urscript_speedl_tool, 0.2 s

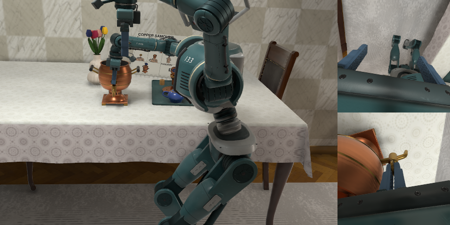R -252 538 1750, -11 99 -1, 8 0 -100, 4. L -125 236 1122, 0 100 0, -10 0 100, 110. Base. Camera 1466, 2 37 93, 100 -5 0

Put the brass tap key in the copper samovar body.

speedl(in_tool([0.001, 0.000, 0.005, 0.00, 0.00, 0.00]), a=5) # right
rq_move(245) # right
speedl(in_tool([0.000, 0.000, 0.000, 0.00, 0.00, 0.00]), a=5) # left
rq_move(0) # left
set_base([0.000, 0.000, 0.00])
